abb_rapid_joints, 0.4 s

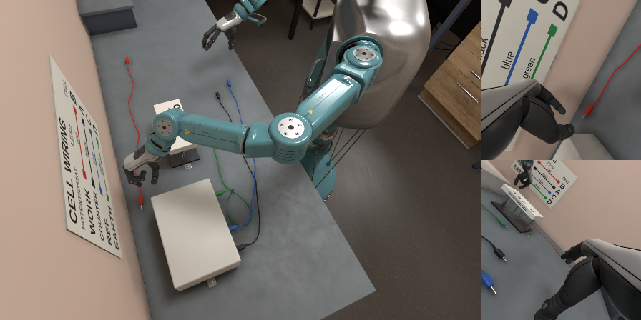R joints 84 36 -90 109 -140 40 -132, 526 -11 1003, 24 24 -94, 66 67 34, 96, tips 15 -12 123, 21 106 124, 4 106 125. L joints 89 67 -88 69 54 -61 34, 556 616 999, -13 28 -95, -89 -45 -1, 13, tips 15 -27 124, 15 -67 126, 6 -44 74. Torso joints 329. Base. Camera 252 877 1711, 7 -50 -87, -97 -25 6
T_ROB_R: MoveAbsJ [84.0,36.4,-89.9,109.2,-140.3,39.6,-132.2], vmax, fine, tool0;
T_ROB_R: g_MoveTo 96.0;
T_ROB_R: Set_thumb [15.0,-11.9,123.1];
T_ROB_R: Set_index [21.2,105.6,124.2];
T_ROB_R: Set_middle [4.1,106.2,125.3];
T_ROB_L: MoveAbsJ [89.3,66.9,-87.7,68.6,53.5,-61.4,33.5], vmax, fine, tool0;
T_ROB_L: g_MoveTo 13.0;
T_ROB_L: Set_thumb [15.1,-27.1,124.2];
T_ROB_L: Set_index [15.4,-66.5,125.7];
T_ROB_L: Set_middle [6.4,-43.7,73.9];
Set_torso [329.3];
Set_base [0.0,0.0,0.0];

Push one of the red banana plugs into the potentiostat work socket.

T_ROB_R: MoveAbsJ [84.0,36.4,-89.9,109.3,-140.2,39.5,-132.3], vmax, fine, tool0;
T_ROB_L: MoveAbsJ [84.8,57.3,-87.6,52.4,52.8,-55.7,34.6], vmax, fine, tool0;
T_ROB_L: g_MoveTo 13.3;
T_ROB_L: Set_thumb [15.2,-26.9,124.2];
T_ROB_L: Set_index [14.8,-67.1,124.9];
T_ROB_L: Set_middle [6.3,-43.7,73.8];
